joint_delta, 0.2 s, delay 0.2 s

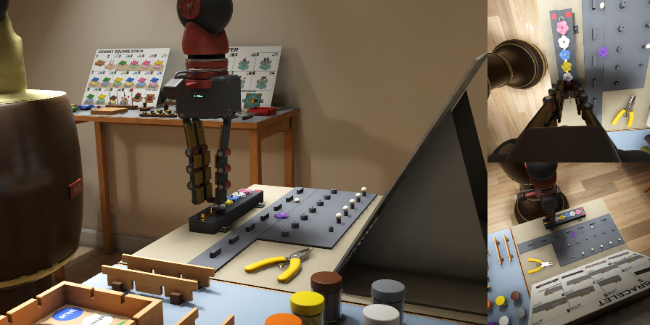R joints 23 17 41 94 1 28 -91, 503 -199 60, 0 0 -100, 92 -39 0, 21. Torso joints 255. Camera 636 -1063 287, -9 97 -21, 100 9 -2

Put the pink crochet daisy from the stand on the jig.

R501503501498503497495479
